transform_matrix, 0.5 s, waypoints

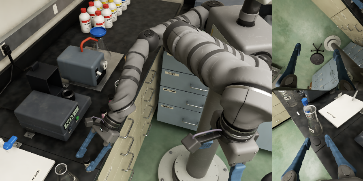R 681 285 75, 61 37 -70, 52 -86 0, 56. L 351 531 366, 0 0 -100, 0 -100 0, 124. Camera 579 767 890, -12 -70 -70, -99 17 1
right matrix: 0.595 0.518 0.614 0.681 0.360 -0.855 0.373 0.285 0.719 -0.001 -0.695 0.075; gripper: 0.056
left matrix: 1.000 0.000 0.000 0.351 0.000 -1.000 0.000 0.531 0.000 0.000 -1.000 0.366; gripper: 0.124

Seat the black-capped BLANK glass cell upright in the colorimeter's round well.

right matrix: 0.594 0.515 0.618 0.681 0.359 -0.857 0.369 0.285 0.720 0.002 -0.694 0.086; gripper: 0.013
